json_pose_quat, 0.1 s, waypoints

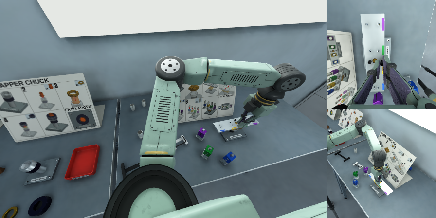R 454 -456 108, 0 0 -100, -100 0 0, 7. Base. Head -12 48. Camera 233 -17 545, 65 -14 -74, -21 -98 0
{"arm": {"position": [0.454, -0.456, 0.108], "rotation": [0.000, -0.707, 0.707, 0.000], "gripper": 0.007}, "base": [0.000, 0.000, 0.000], "head": [-0.211, 0.837]}

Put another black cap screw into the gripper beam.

{"arm": {"position": [0.454, -0.455, 0.103], "rotation": [-0.001, -0.707, 0.707, -0.002], "gripper": 0.006}, "head": [-0.224, 0.830]}
